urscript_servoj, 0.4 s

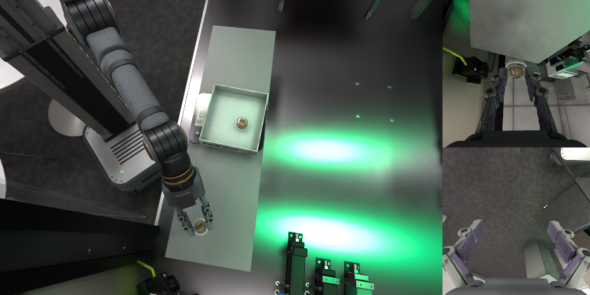R joints -19 84 89 84 -71 -1, 395 -549 173, 0 0 -100, 0 100 0, 106. L joints 26 -8 66 4 -54 -18, 687 106 101, 59 -19 -78, 31 95 0, 32. Torso joints 868. Camera 755 146 717, -29 17 -94, 59 81 -3
servoj([-0.3259, 1.4619, 1.5567, 1.4666, -1.2435, -0.0141]) # right
rq_move(0) # right
servoj([0.4536, -0.1409, 1.1464, 0.0728, -0.9500, -0.3187]) # left
rq_move(178) # left
set_torso([0.868])

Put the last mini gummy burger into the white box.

servoj([-0.3223, 1.4578, 1.5559, 1.4623, -1.2470, -0.0148]) # right
servoj([0.1556, -0.0384, 1.5578, 0.0488, -1.0342, -0.1324]) # left
rq_move(184) # left
